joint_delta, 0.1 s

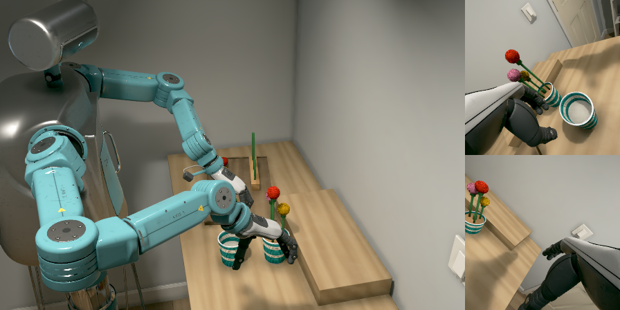R joints 112 87 -114 119 66 -55 40, 436 -402 1123, 0 0 -100, 100 0 0, 96, tips 15 -12 123, 21 106 124, 4 106 125. L joints 77 17 -101 99 37 -60 69, 453 -28 986, 0 0 -100, -87 49 0, 39, tips 15 -19 124, 25 -72 126, 6 -74 125. Torso joints 438. Base. Camera 212 -1170 1849, 18 85 -50, 97 -22 -3

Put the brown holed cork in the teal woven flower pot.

R503501502501502496499500t500500500 L528571468507553616380508t500504500i500494499m500496500 T498
